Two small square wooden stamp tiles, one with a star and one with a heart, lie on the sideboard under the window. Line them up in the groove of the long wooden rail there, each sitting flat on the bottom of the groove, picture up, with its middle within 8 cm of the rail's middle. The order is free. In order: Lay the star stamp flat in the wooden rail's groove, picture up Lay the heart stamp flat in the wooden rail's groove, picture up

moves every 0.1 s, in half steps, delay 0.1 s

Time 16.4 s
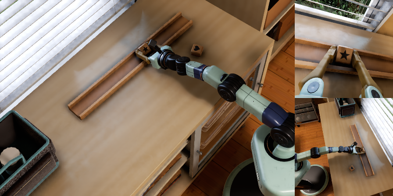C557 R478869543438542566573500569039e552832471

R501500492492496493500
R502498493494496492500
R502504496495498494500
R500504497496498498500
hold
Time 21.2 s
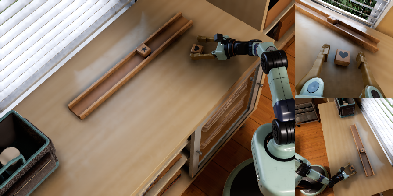C557 R528872544412536532534500594076e586819485

hold
hold
hold
R500500500500500500460
R500500500500500500460
R500500500500500500460
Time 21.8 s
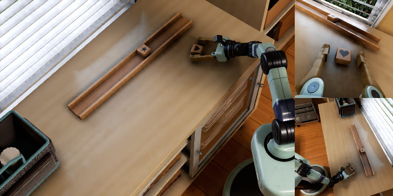C557 R528873543412536532534500594071e586820486

R500500500500500500460
hold
hold
hold
R500500500500500500492
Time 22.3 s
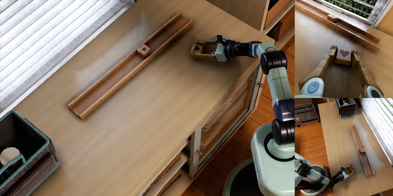C557 R528873543412536532534500594039e586820486

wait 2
R497486500
R492470499
R470456493
R447448487499502498500
R427454483498504497500
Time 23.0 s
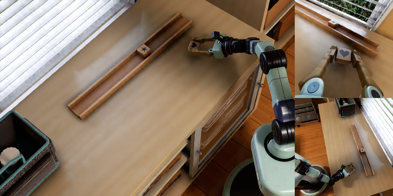C557 R521865542413537532535500594039e582814482

R414466480498504497500
R407480478498504497500
R405490477498506497500
R404496480498508497500
R405500482498512497500
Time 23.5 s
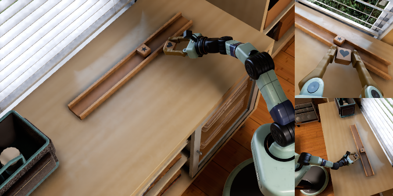C557 R497860537416541536540501592039e569813476

R404504483500518497500
R405506485503524500500
R412508487504528502500
R423508488505530504500
R441506489506528505500
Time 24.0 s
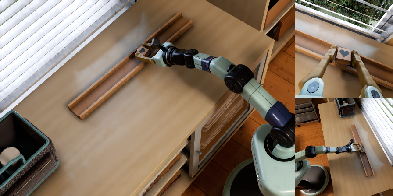C557 R473861533426540554559500581039e554823469

R457506487505524506500
R473504491505516506500
R485502494504510505500
hold
hold
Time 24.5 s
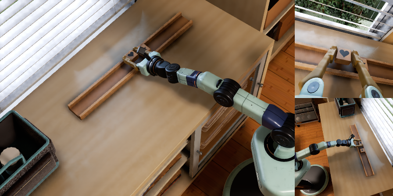C557 R466862530433536565569500572039e548831465

hold
R500510500
R500518500
R500524500
R502526499
R502524499
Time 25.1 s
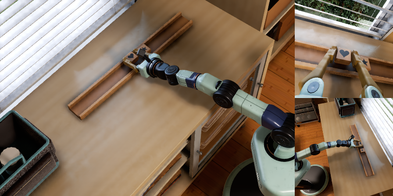C557 R466866531433536565569500572039e548834465

R502522499
R500514500
R501510502
hold
hold
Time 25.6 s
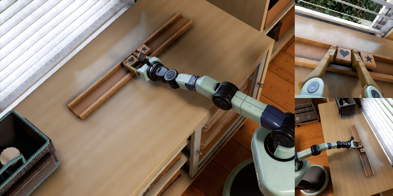C557 R466870531432535565569500572039e547836466

R500502500500502500514
R500502500500502500512
hold
hold
hold
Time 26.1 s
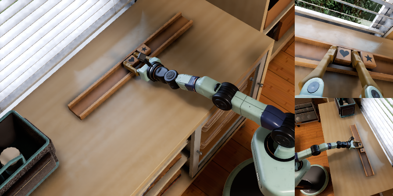C557 R466870531433535565570500572039e547837465

hold
R500498500
R502486499
R503472500500498500508
R509460498
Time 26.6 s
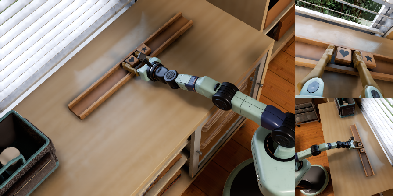C557 R466869530433536565570500572051e548834465

R518452497500500500534
R524454495
R529460495500502500540
R534466494500502500540
R536466495500500500540
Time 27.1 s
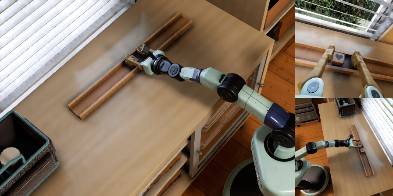C557 R472857529433535565570500572051e552818464

R538468491499500498540
R537472492499502498533
R529480495
R520486500
R510492500
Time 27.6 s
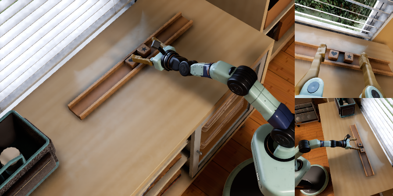C557 R481850528433536565570500571095e558808461

hold
hold
R500502500
hold
hold
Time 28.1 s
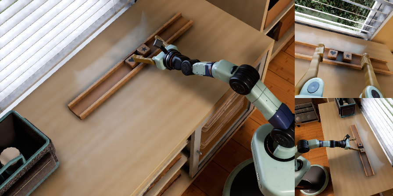C557 R481849528434536565570500571100e558807461

hold
hold
hold
hold
hold
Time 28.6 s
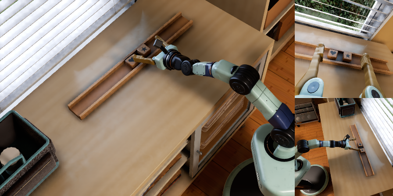C557 R481849528434536565570500571100e558807461

done
